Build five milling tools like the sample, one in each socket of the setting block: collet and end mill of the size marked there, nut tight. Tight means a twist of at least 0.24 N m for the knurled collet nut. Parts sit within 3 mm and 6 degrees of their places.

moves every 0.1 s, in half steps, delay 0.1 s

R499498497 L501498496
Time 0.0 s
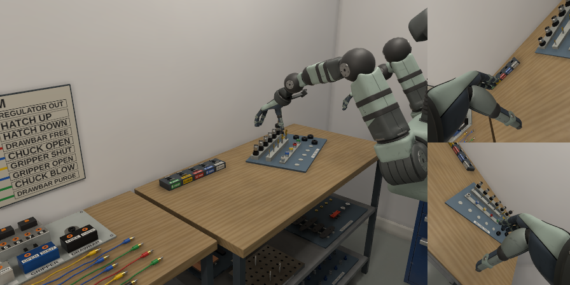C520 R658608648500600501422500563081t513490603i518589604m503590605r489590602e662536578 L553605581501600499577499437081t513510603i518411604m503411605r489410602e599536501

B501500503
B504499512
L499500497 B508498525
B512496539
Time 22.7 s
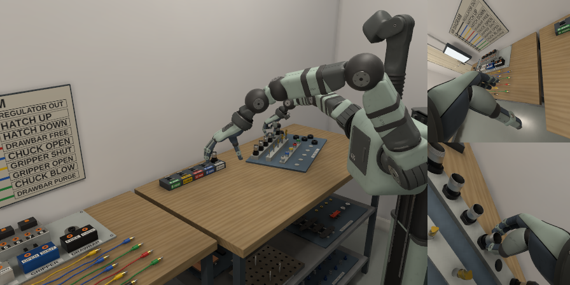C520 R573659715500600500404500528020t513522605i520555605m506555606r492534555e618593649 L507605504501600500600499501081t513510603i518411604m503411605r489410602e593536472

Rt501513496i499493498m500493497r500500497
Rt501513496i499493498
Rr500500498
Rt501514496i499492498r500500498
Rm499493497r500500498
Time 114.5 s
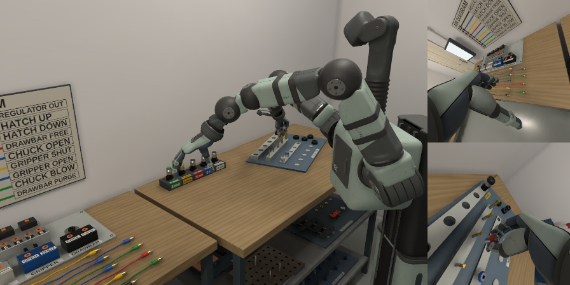C520 R579649685501600500557500582014t513525604i520552606m506551605r492536547e563565601 L485605483501600500600499501081t513510603i518411604m503411605r489410602e572536451

R388494438500446500500m500497499
R388494435500444500500
R388494435499444502500
R386494434499446502500e474496446
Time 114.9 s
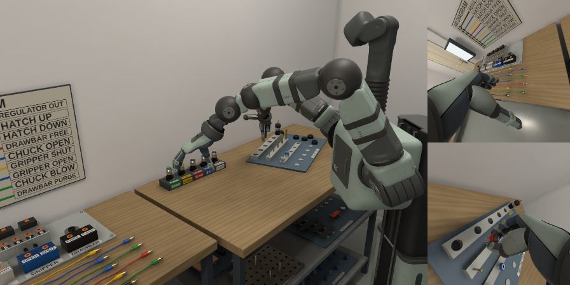C520 R555648673502600500521500598014t513525604i520552606m505551605r491536547e556560588 L486605483501600500600499501081t513510603i518411604m503411605r489410602e572536451

R388494435499446502500
R388494435500446500500
R388494438500446503500
R387494436500444503500
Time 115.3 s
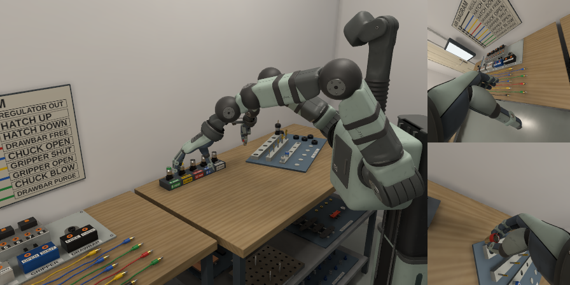C520 R531647659502600500481500598014t513525604i520552606m505551605r491536547e551559577 L486605483501600500600499501081t513510603i518411604m503411605r489410602e572536451

R390494436500446500500
R390492436500446500500
R387494436499446502500e485522490
R387494436499446502500
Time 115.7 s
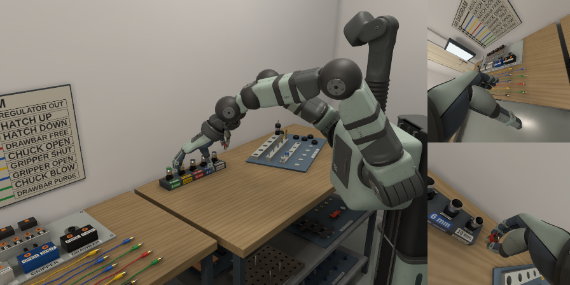C520 R507646646502600501445500583014t513525604i520552606m505551605r491536547e549560572 L486605483501600500600499501081t513510603i518411604m503411605r489410602e572536451

R390494436500446500500
R393494439499448502500t500508498
R409498447499454502500
R430504459500464503500t501510498i499493498
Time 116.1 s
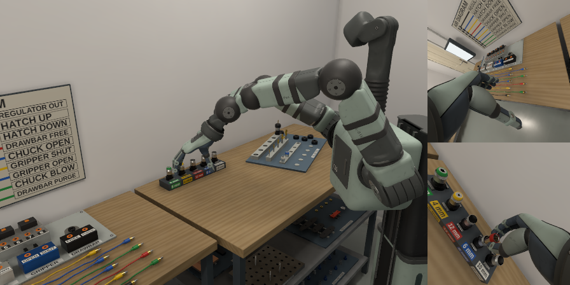C520 R483645633501600501417501556014t513525604i520552606m505551605r491536547e546566573 L485605483501600500600499501081t513510603i518411604m503411605r489410602e572536451

R460512476500480503500t501511497m499496498
R484518487500492500500t501508498i500495498m500497499
R498512493m500497499
R503504497
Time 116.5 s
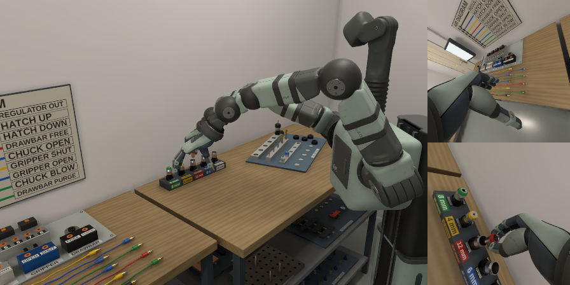C520 R472648627501600501409501541014t512525605i520552606m505551605r491536547e544572576 L486605483501600500600499501081t513510603i518411604m503411605r489410602e572536451

R503498500500500503500
hold
hold
hold
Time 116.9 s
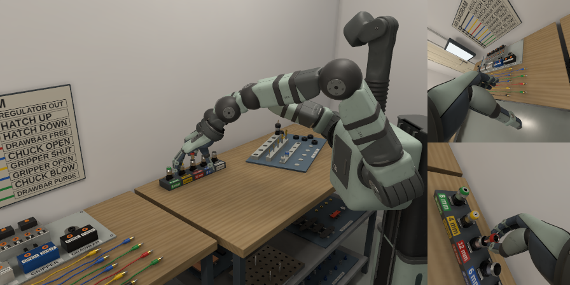C520 R472649627500600501408500540014t512525605i521552605m505551605r491536547e544572576 L486605483501600500600499501081t513510603i518411604m503411605r489410602e572536451

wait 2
R504510498
R504522498
R503528497
R503524497
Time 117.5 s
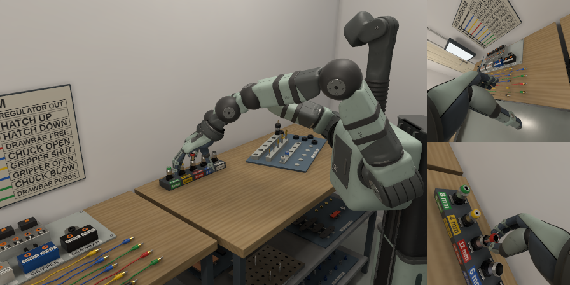C520 R473651627500600501408500540014t512525605i521552605m505551605r491536547e544574577 L486605483501600500600499501081t513510603i518411604m503411605r489410602e572536451

R503514497
hold
Rt502510497
Rt502511497i498494498m500497499
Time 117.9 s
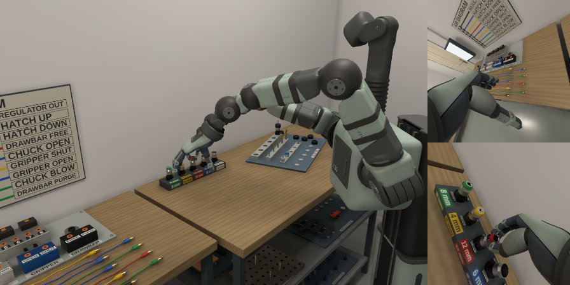C520 R472655627500600501408500540014t512525605i521552605m505551605r491536547e543576577 L486605483501600500600499501081t513510603i518411604m503411605r489410602e572536451

Rt501509498i499495499
Rt500503500i500498500m500499500
Rt500499500i501500500m500501500
Ri500501500
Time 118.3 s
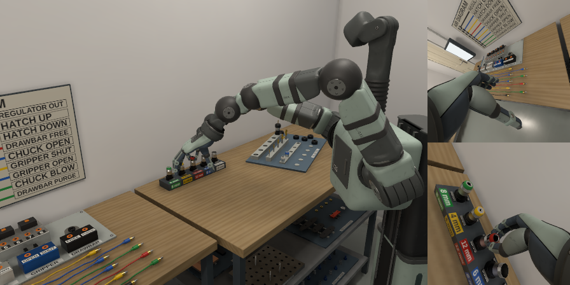C520 R472655627500600501408500540014t513524605i521552606m505551604r491536547e543576577 L486605483501600500600499501081t513510603i518411604m503411605r489410602e572536451

Rt500500499m500502500
Rt500499500i500501500
Rt500497500i500503500m500504501
Rt500494500i500508499m500510501r500499502
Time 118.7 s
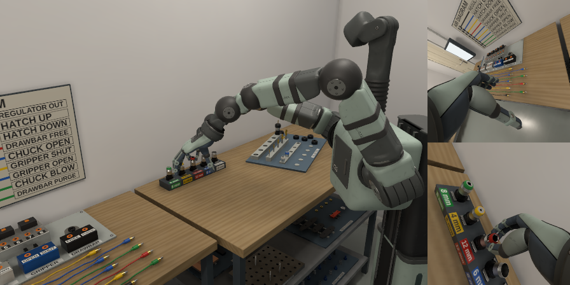C520 R472655627500600501408500540017t513523605i521553606m505551604r491536547e543576577 L486605483501600500600499501081t513510603i518411604m503411605r489410602e572536451

Ri499509499m500513502r501498505
Ri499506500m500513502r501498505
Rt500499500i499502500m500503500r500499505
Rm500498500r500499504
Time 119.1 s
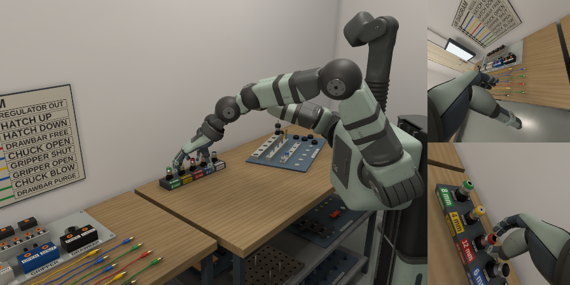C520 R472655627500600501408500540033t512517605i520562605m505563605r492534551e543576577 L486605483501600500600499501081t513510603i518411604m503411605r489410602e572536451

Ri500499500r500500503
hold
hold
R503480497t500498500i500502500m500502500
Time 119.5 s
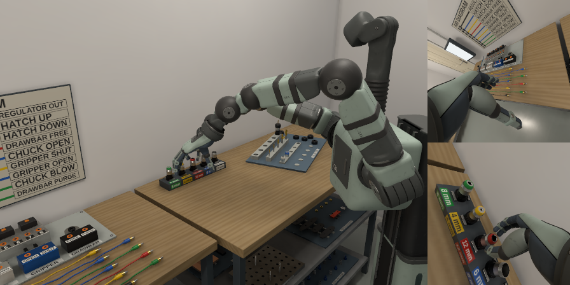C520 R472655627500600501408500540032t512517605i520562605m505562605r492534555e543576577 L486605483501600500600499501081t513510603i518411604m503411605r489410602e572536451

R506462499i500503500
R522454505500506500500t500498500m500502500
R547462512500512500500i500501500
R578478525500522500500e509464479
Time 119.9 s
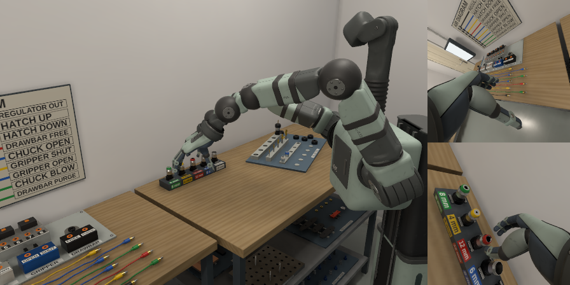C520 R474650628500600500409500542036t512515605i520564605m505564605r492534555e544572576 L485605483501600500600499501081t513510603i518411604m503411605r489410602e572536451

R602496533500528500500
R618506539501534498500
R624508541501536498500
R624508541500536500500
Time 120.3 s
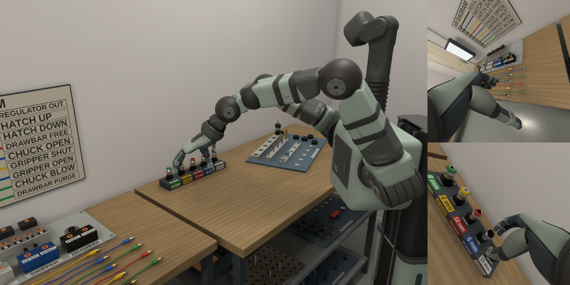C520 R493648635500600501419500558036t512515605i520564605m505564605r492534555e547563572 L486605483501600500600499501081t513510603i518411604m503411605r489410602e572536451

R625508542500536500500
R625508542500536500500
R625510542500536500500e512492520
R625510542500536497500e511498527
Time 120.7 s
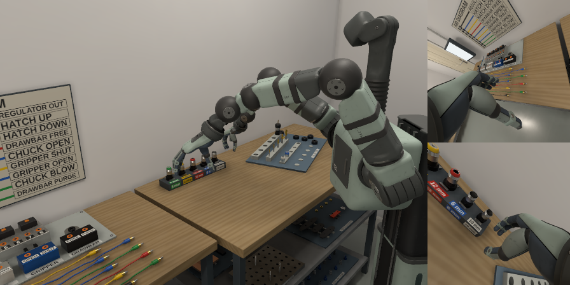C520 R519650644500600500437500577036t512515605i520564605m505564605r492534555e551558574 L486605483501600500600499501081t513510603i518411604m503411605r489410602e572536451

R625508542500534497500e515498533
R625508542500534500500e518498541
R625508542500536500500
R622508543500536500500
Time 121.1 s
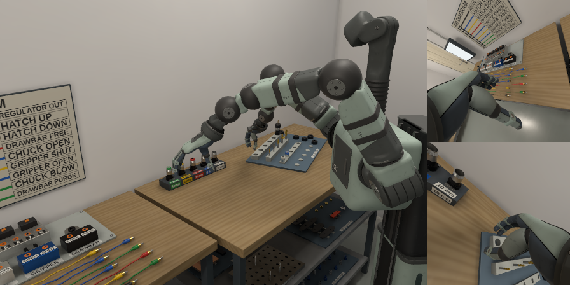C520 R545652653501600500458500591036t512515605i520564605m505564605r492534555e555557581 L486605483501600500600499501081t513510603i518411604m503411605r489410602e572536451

R625508542500536500500
R624512541500536500500
R619514540501534498500
R602518536501530498500
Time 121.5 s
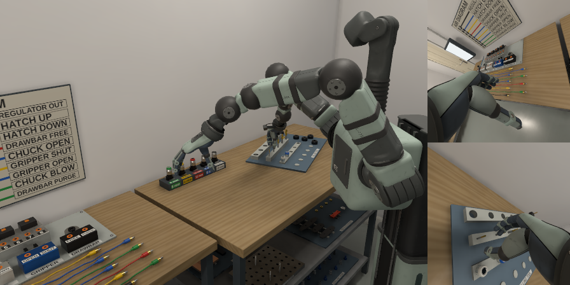C520 R570654663501600499483501599036t512515605i520564605m505564605r492534555e561557592 L486605483501600500600499501081t513510603i518411604m503411605r489410602e572536451

R578522527500522500500
R547526515500514500500
R520526504
R507516498
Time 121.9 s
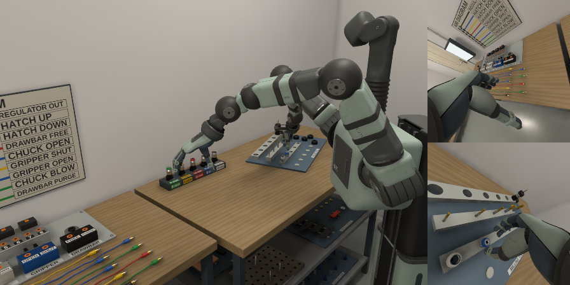C520 R587659669501600499500501600036t512515605i520564605m505564605r492534555e566561602 L486605483501600500600499501081t513510603i518411604m503411605r489410602e572536451

hold
hold
hold
R501498498
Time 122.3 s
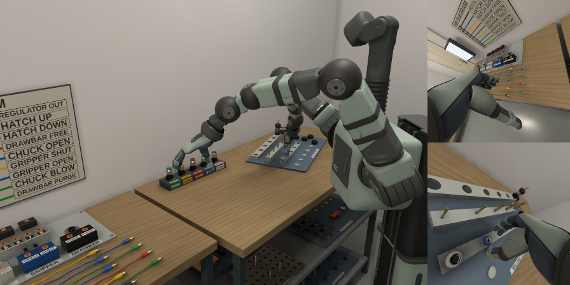C520 R588662669501600500500500600036t512515605i520564605m505564605r492534555e566563603 L486605483501600500600499501081t513510603i518411604m503411605r489410602e572536451

hold
hold
hold
R501512498
R501526498
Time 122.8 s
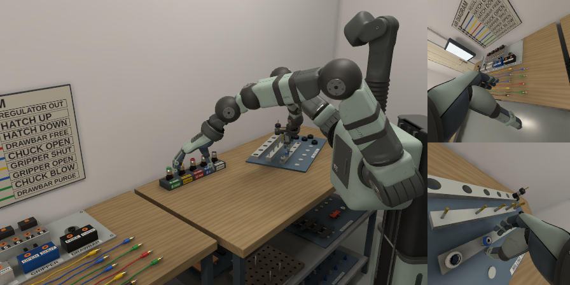C520 R588662669501600500500500600036t512515605i520564605m505564605r492534555e566563603 L486605483501600500600499501081t513510603i518411604m503411605r489410602e572536451

R503532500
R503524500
R503514497
hold
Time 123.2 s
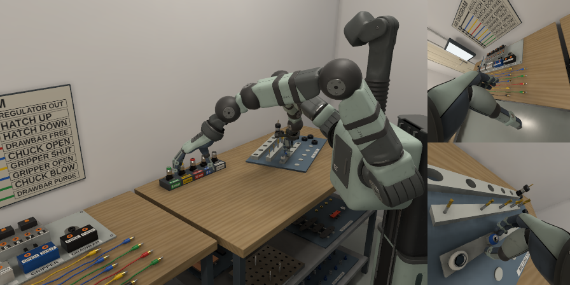C520 R588668669501600499500501600036t512515605i520564605m505564605r492534555e566567606 L486605483501600500600499501081t513510603i518411604m503411605r489410602e572536451

hold
Rt500502500i500498500m500498500
Rt500506500i500495500m500494500
hold
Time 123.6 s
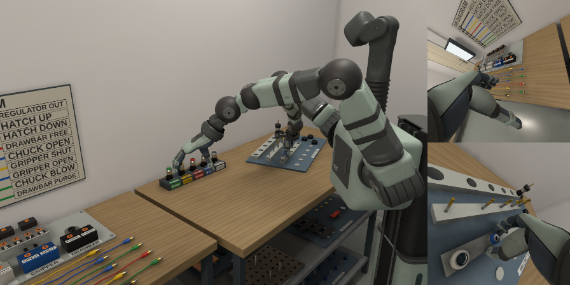C520 R588668669501600500500500600034t512516605i520563605m505563605r492534555e566567606 L486605483501600500600499501081t513510603i518411604m503411605r489410602e572536451

Rt500505500i500495500m500494500
Rt500505500i500495500m500494500
Rt500505500i500495500m500494500
Rt500504500i500495500m500494500
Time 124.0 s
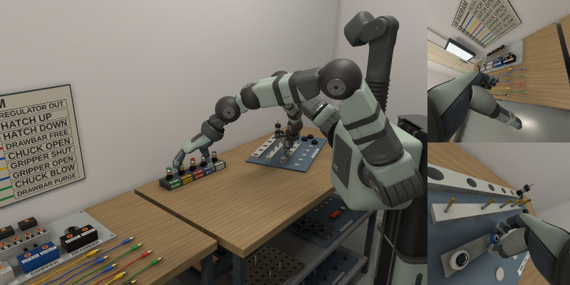C520 R588668669501600500500500600020t512523605i520556605m505555606r492534555e566567606 L486605483501600500600499501081t513510603i518411604m503411605r489410602e572536451

Rt500505500i500495500m500494500
Rt500500499i500495500m500499499
Rt500503499i500499500m500498499
Rt501508498i499498499m500496498r500500499
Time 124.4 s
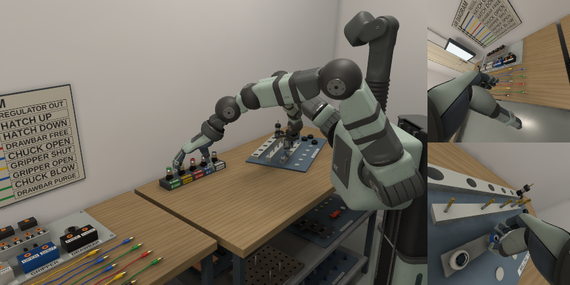C520 R588668669501600500500500600016t512524605i520552606m505552606r492534555e566567606 L486605483501600500600499501081t513510603i518411604m503411605r489410602e572536451

Rt501511497i499498498m500495498r500500497
Rt501510498i499497499
Ri499496499r500500498
Rr500500498
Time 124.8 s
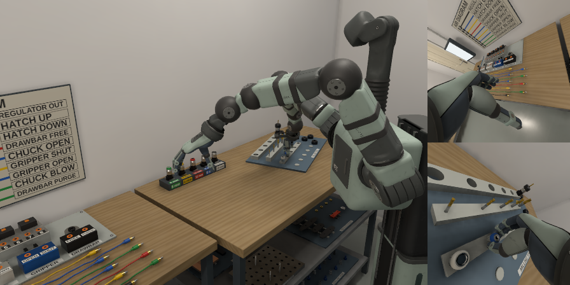C520 R588668669501600500500500600014t513526604i520553605m505551606r492534552e566567606 L486605483501600500600499501081t513510603i518411604m503411605r489410602e572536451

Rt500508498r500500498
hold
R501494498r500500498
R501480498
R498460499
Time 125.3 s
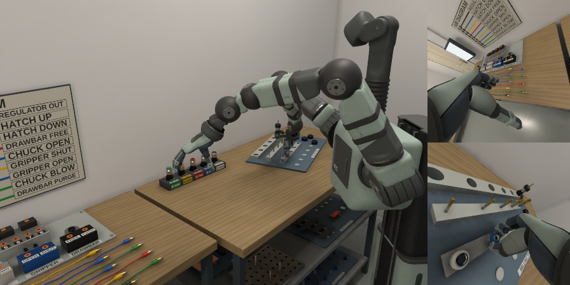C520 R588668669501600500500500600014t513526605i520553605m505551606r492534550e566567606 L486605483501600500600499501081t513510603i518411604m503411605r489410602e572536451

R484446492500494500500i500496499r500501498
R461440484500486500500
R429440476500476500500
R406446470500468500500e472472439
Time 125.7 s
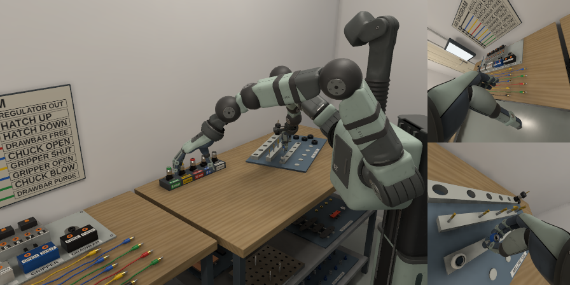C520 R584659668501600500496501600014t513526605i520553605m506551606r492535548e565561600 L486605483501600500600499501081t513510603i518411604m503411605r489410602e572536451

R387460465500462500500
R381476463500462500500
R379484461502460501500
R379488461499460502500
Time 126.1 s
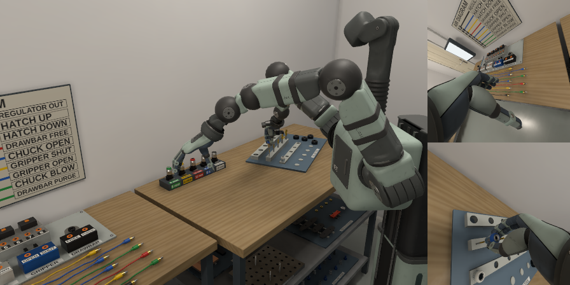C520 R561650661501600500471500596014t513526605i520552605m506551606r492535548e559556588 L485605483501600500600499501081t513510603i518411604m503411605r489410602e572536451

R379490461499460502500
R377488462500460500500
R378488460502460501500
R378488460500458503500e477518484
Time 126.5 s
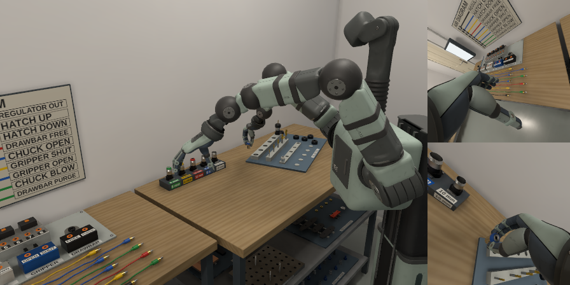C520 R532648652502600500442501581014t512526605i520552605m506551606r492535548e554557579 L486605483501600500600499501081t513510603i518411604m503411605r489410602e572536451

R377488462499458502500
R378490463500460500500
R379490461500460500500
R385490464502462501500
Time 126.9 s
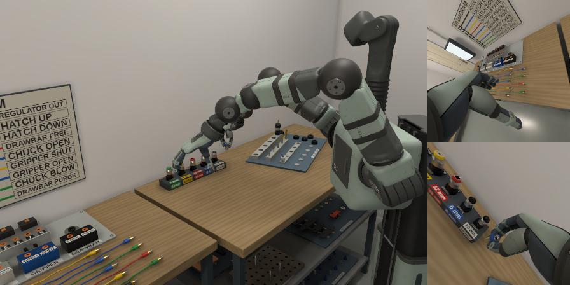C520 R509647645501600500423501563014t512526605i520552605m506551606r492535548e551560578 L486605483501600500600499501081t513510603i518411604m503411605r489410602e572536451

R403494467500468503500
R425500475499474502500
R456510485499484502500t501510497i499495498r500501500
R484518492t501508498i499496499
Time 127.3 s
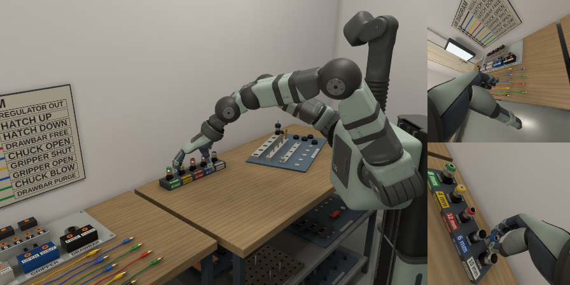C520 R487646639501600500410501543014t512526605i520552605m506551606r492535547e549566581 L485605483501600500600499501081t513510603i518411604m503411605r489410602e572536451

R498514496
R503502497502500501500
R503496497
hold
